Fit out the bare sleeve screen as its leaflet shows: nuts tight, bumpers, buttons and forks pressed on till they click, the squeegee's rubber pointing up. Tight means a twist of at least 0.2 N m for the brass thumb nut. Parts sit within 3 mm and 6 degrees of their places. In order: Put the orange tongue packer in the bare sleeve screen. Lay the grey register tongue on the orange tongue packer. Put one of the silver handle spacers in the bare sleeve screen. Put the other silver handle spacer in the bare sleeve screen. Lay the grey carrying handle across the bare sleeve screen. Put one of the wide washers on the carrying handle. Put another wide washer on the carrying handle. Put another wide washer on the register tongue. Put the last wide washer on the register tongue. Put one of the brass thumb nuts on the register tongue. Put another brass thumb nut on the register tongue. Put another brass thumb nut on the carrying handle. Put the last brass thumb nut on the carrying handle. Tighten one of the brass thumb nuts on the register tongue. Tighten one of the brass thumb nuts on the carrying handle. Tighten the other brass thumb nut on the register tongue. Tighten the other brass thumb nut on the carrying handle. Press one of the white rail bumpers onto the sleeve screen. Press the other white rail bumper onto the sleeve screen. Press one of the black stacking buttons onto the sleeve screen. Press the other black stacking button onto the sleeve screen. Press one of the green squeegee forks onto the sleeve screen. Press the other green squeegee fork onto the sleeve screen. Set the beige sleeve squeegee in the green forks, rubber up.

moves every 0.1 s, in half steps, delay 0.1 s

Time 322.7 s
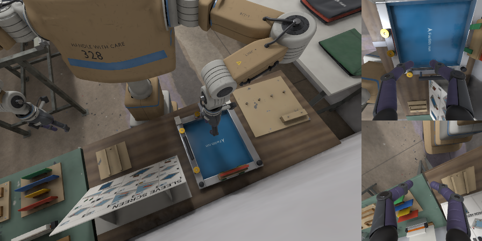C566 R360670321500600500599500488037t500473646i500526646e311588332 L518671323501600499531499405034t500525646i500475647e563585344

L485500528
L493500514
L497498505
hold
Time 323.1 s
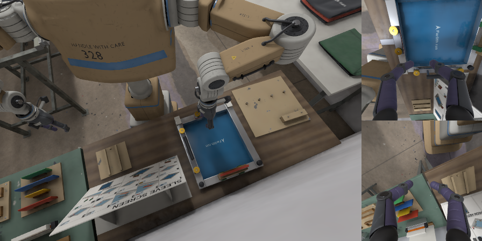C566 R360670321500600500599500489037t500473646i500526646e311588332 L515671328500600499531500405034t500525646i500475647e563586344

hold
hold
hold
hold
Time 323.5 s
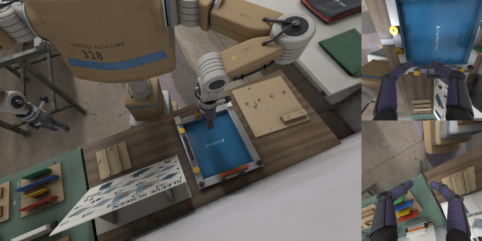C566 R360670321500600500599500489037t500473646i500526646e311588332 L515671328500600500531500405034t500525646i500475647e563586344

hold
hold
hold
hold
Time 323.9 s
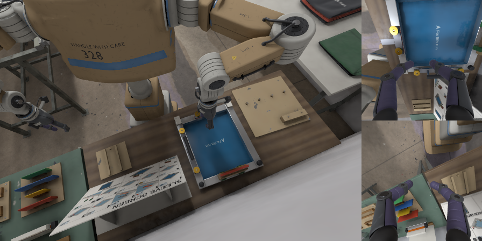C566 R360670321500600500599500488037t500473646i500526646e311588332 L515671328500600500531500405034t500525646i500475647e563586344

done
